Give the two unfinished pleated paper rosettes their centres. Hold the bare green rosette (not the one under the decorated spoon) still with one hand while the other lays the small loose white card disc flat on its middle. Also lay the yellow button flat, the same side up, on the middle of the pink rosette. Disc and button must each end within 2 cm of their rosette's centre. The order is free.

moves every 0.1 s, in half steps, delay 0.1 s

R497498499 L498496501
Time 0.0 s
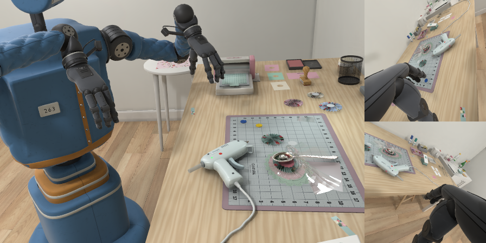C527 R435593459500600500561500421096t517487622i529606624m506607625r482607621e368548420 L508599536500600500439500579096t517513622i529394623m506393625r482393621e485600616

Lm500502500
Lm500519499r501511502
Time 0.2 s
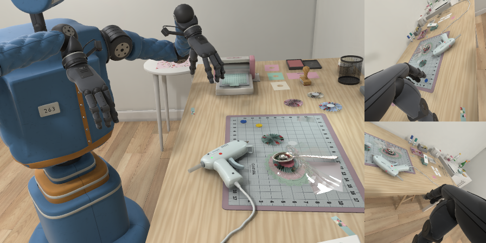C527 R435593459500600500561500421096t517487622i529606624m506607625r482607621e367548420 L508599536500600500439500579096t517513622i529394623m506393625r482393621e485599616

L496498500m500544486r504542495
Li500501500m500555464r505563468
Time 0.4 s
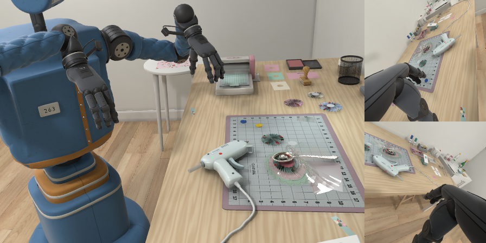C527 R435593459500600500561501421096t517487622i529606624m506607625r482607621e367548420 L508599536500600500439500579091t517513622i529394623m506416622r484410623e485600616

Lm500541458r503550450
Lm500517470r501523457
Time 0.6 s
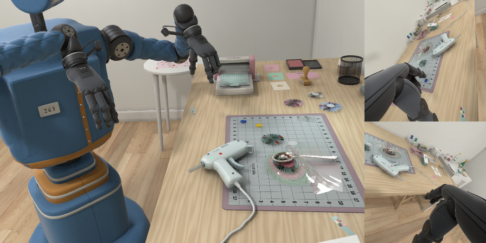C527 R435593459500600500561501421096t517487622i529606624m506607625r482607621e367548420 L507600536500600500439500579073t517513622i529395624m506452592r487457591e485600616

Lm500504487
Lm500501494r500501493
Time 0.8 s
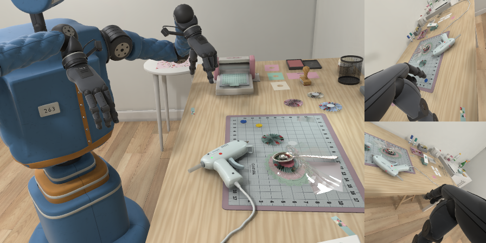C527 R435593459500600500561501421096t517487622i529606624m506607625r482607621e367548420 L507600536500600500439500579071t517513622i529395624m506456580r487461572e485600616

Rt503498500i500503499m500504500r500503499 Lm500500495r500499495
Rt514487495i501507497m500512497r499514494
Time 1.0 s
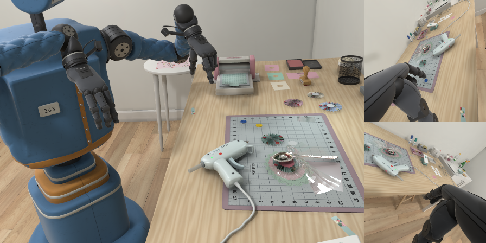C527 R435593459500600500561501421096t518487622i529607623m506608625r482607621e367548420 L507600536500600500439500579071t517513622i529395624m506456576r487461569e485600616

Rt514483492m500512497
Rt514484491i501506497m500510497r499513493
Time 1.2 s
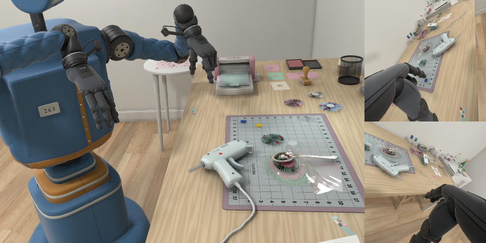C527 R435593459500600500561501421096t528477618i530611622m506617623r481618617e367548420 L507600536500600500439500579071t517513622i529395624m506456575r487460567e485600616

Rt515491493i501506497m500506499r499513492
Rt515495494i501506497m500504499
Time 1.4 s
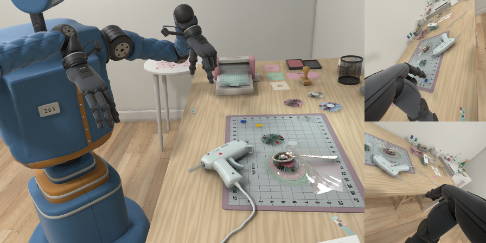C527 R435593459500600500561501421096t537470613i530612621m506622621r480625612e367548420 L507600536500600500439500579071t517513622i529395624m506456575r487460567e485600616

Rt515498495i501506497r499507496
Rt515499495i501506497r500504498
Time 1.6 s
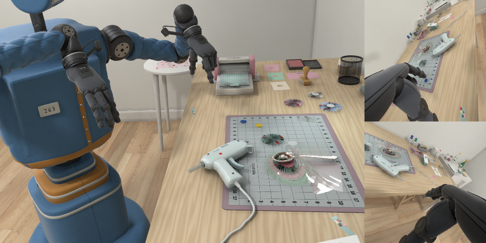C527 R435593459500600500561501421096t547468610i530617619m506623621r480631609e367548420 L507600536500600500439500579071t517513622i529395624m506456575r487460567e485600616

Rt515500495i501506497
Rt515501494i501505496
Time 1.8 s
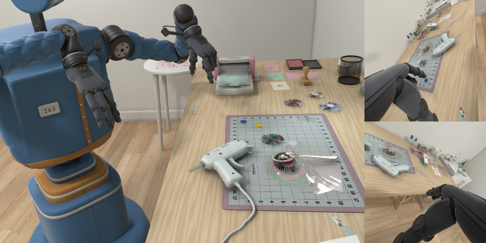C527 R435593459500600500561500421096t557471608i531620617m506624621r479633608e367548420 L507600536500600500439500579071t517513622i529395624m506456575r487460567e485600616

Rt514499492i501506496
Rt514499491i501507495
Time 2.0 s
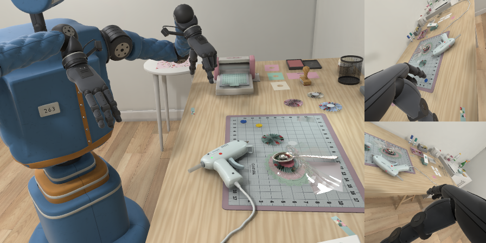C527 R435593459500600500561501421096t566470604i531623614m506624621r479633608e367548420 L507600536500600500439500579071t517513622i529395624m506456575r487460567e485600616

Rt513502492
Rt513502492
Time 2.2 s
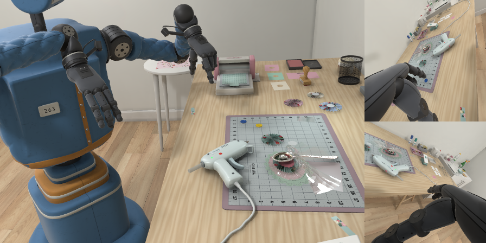C527 R435593459500600500561501421096t575471598i531627611m506624621r479633608e367548420 L507600536500600500439500579071t517513622i529395624m506456575r487460567e485600616

Rt513503491
R497496502t512503491
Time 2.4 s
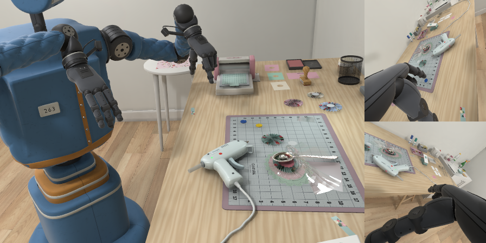C527 R435593459500600500561501421096t584473593i532628611m506624621r479633608e367548420 L507600536500600500439500579071t517513622i529395624m506456575r487460567e485600616

R494494501t512503490
Rt511504490
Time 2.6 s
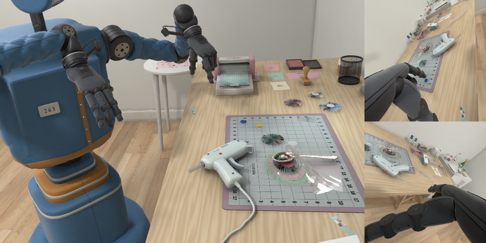C527 R435593459500600500561500421096t591475587i532628611m506624621r479633608e367548420 L507600536500600500439500579071t517513622i529395624m506456575r487460567e485600616

Rt511504489
Rt510504489
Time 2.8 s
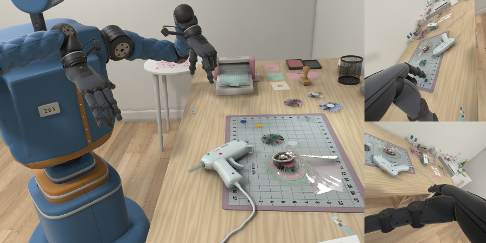C527 R435592459500600500561500421096t599478580i532628611m506624621r479633608e367548420 L507600536500600500439500579071t517513622i529395624m506456575r487460567e485600616

Rt510505489
Rt509505488
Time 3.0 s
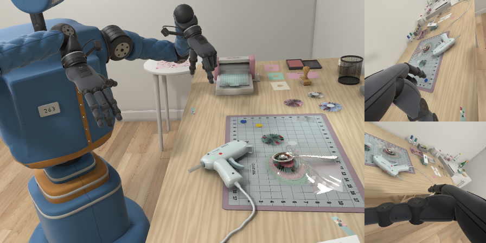C527 R435592459500600500561500421096t606483575i532628611m506624621r479633608e367548420 L507600536500600500439500579071t517513622i529395624m506456575r487460567e485600616

R498500501t508503486 L498498501
Rt507502485e497496502 Le494490506
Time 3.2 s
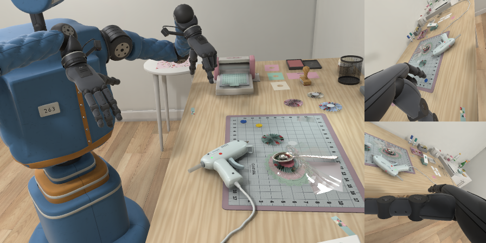C527 R435593459500600500561500421096t611486567i532628611m506624621r479633608e367548420 L508600536500600500439500579071t517513622i529395624m506456575r487460567e485600616

R497500499t506504486e493490504 L497498499e487482510
Rt506505486e491486505 Le484478512
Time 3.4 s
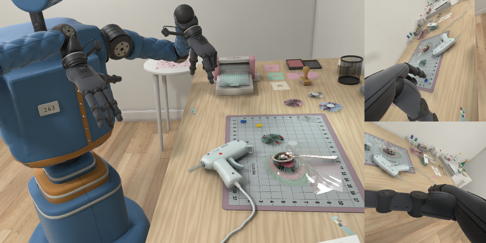C527 R435592459500600500561500421096t616489557i532628611m506624621r479633608e367546421 L508600536500600500439500579071t517513622i529395624m506456575r487460567e483598617

Rt505506486e491486505 Le484478512
Rt505506486e491484505 Le484478512
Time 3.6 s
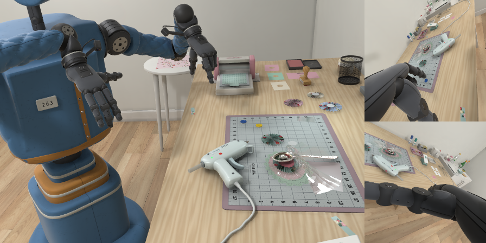C527 R435593459499600500561500421096t619492548i532628611m506624621r479633608e366544422 L507600536500600500439500579071t517513622i529395624m506456575r487460567e481596618

R498498501t504507486e492484507 L498498501e483476510
Rt503506488e494486506 Le485478509
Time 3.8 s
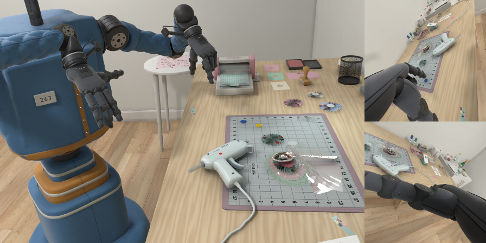C527 R435593459499600500561501421096t622498540i532628611m506624621r479633608e365542422 L508600536500600500439500579071t517513622i529395624m506456575r487460567e479593619

Re494488506 L497496502e488480507
R497498499 Le493484504
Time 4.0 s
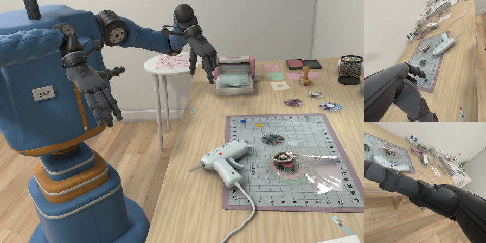C527 R435593459499600500561501421096t624501533i532628611m506624621r479633608e364541423 L507600536500600500439500579071t517513622i529395624m506456575r487460567e478591620

R497494499
hold
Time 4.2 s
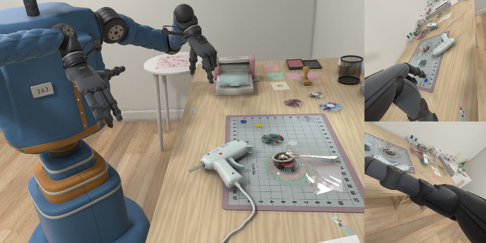C527 R435593459500600500561501421096t624501532i532628611m506624621r479633608e364540423 L507600536500600500439500579071t517513622i529395624m506456575r487460567e477591621

hold
hold
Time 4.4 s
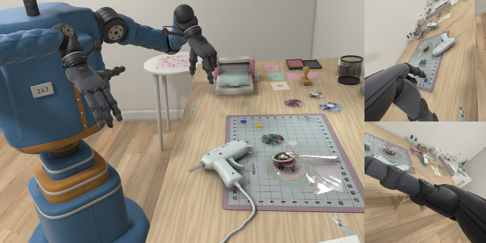C527 R435593459500600500561501421096t624501532i532628611m506624621r479633608e364540423 L508600536500600500439500579071t517513622i529395624m506456575r487460567e477591621

hold
hold
L508500490499506498500t500495502i499510502
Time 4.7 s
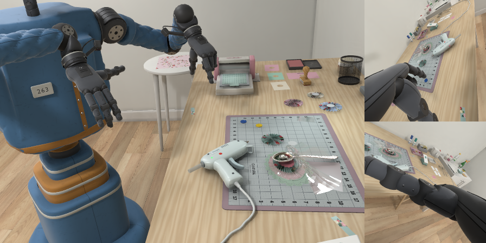C527 R435592459500600500561501421096t624501532i532628611m506624621r479633608e364540423 L507600536500600500439500579071t517513622i529395624m506456575r487460567e477591621

L523506479496512498500t500489502i498516500
L535512469495518496500i499515498
